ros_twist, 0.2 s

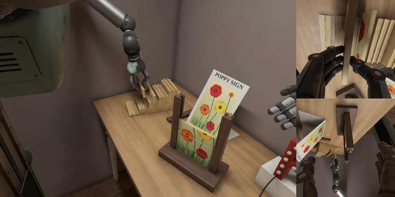R 626 -112 1130, -38 48 -79, -78 -62 0, 126, tips 0 -75 145, 23 74 147, 0 74 147, -23 74 147. L 391 472 921, 18 0 -98, 98 -2 18, 7, tips 0 14 145, 23 -10 147, 0 -11 146, -23 -11 147. Base. Camera 173 -411 1399, 24 82 -53, 96 -28 0

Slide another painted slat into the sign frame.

right_twist: {linear: {x: 0.000, y: 0.000, z: 0.000}, angular: {x: 0.00, y: 0.00, z: 0.00}}
right_gripper: {position: 0.126}
right_thumb: {thumb_x: 0.000, thumb_y: 0.000, thumb_z: 0.000}
right_index: {index_x: 0.000, index_y: 0.000, index_z: 0.000}
right_middle: {middle_x: 0.000, middle_y: 0.000, middle_z: 0.000}
right_ring: {ring_x: 0.000, ring_y: 0.000, ring_z: 0.000}
left_twist: {linear: {x: -0.004, y: -0.006, z: 0.170}, angular: {x: -0.04, y: 0.03, z: 0.12}}
left_gripper: {position: 0.000}
left_thumb: {thumb_x: 0.000, thumb_y: 0.000, thumb_z: 0.000}
left_index: {index_x: 0.000, index_y: 0.000, index_z: 0.000}
left_middle: {middle_x: 0.000, middle_y: 0.000, middle_z: 0.000}
left_ring: {ring_x: 0.000, ring_y: 0.000, ring_z: 0.000}
cmd_vel: {linear: {x: 0.000, y: 0.000}, angular: {z: 0.00}}
